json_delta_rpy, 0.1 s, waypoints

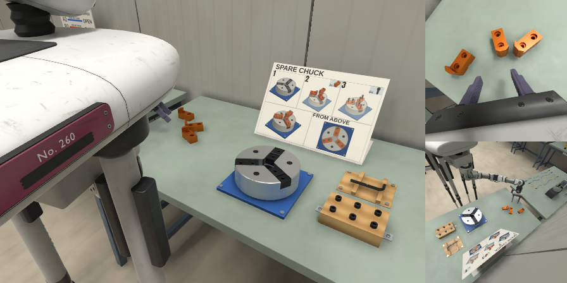R 817 205 920, 26 -51 -82, -89 -46 0, 62. Base. Camera -150 -406 1463, 79 33 -52, 36 -93 -4

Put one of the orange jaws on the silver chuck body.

{"arm": {"position": {"x": 1.8, "y": -8.0, "z": 0.0}, "rotation": {"roll": 0.6, "pitch": 0.1, "yaw": -0.6}}, "base": {"forward": 0.1, "left": 0.0, "turn_left": 0.0}}
